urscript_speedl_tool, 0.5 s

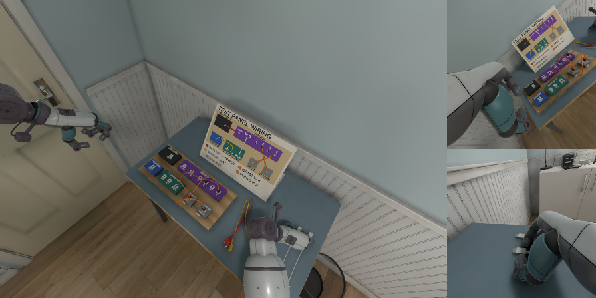R 353 910 257, 42 78 46, 77 -3 -64, 10, tips 25 36 133, 26 79 136, 9 54 92. L -433 575 454, 0 100 0, -77 0 -64, 17, tips 24 -32 134, 25 -85 135, 9 -54 93. Base. Camera 910, 3 80 61, 100 -3 0

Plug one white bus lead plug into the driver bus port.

speedl(in_tool([0.000, 0.000, 0.000, 0.00, 0.00, 0.00]), a=5) # right
rq_move(252) # right
set_thumb([0.000, 0.005, -0.001]) # right
set_index([0.002, -0.015, 0.000]) # right
set_middle([0.000, 0.000, 0.000]) # right
speedl(in_tool([0.000, 0.000, 0.000, 0.00, 0.00, 0.00]), a=5) # left
rq_move(218) # left
set_thumb([0.000, 0.000, 0.000]) # left
set_index([0.000, 0.000, 0.000]) # left
set_middle([0.000, 0.000, 0.000]) # left
set_base([0.000, 0.000, 0.000])
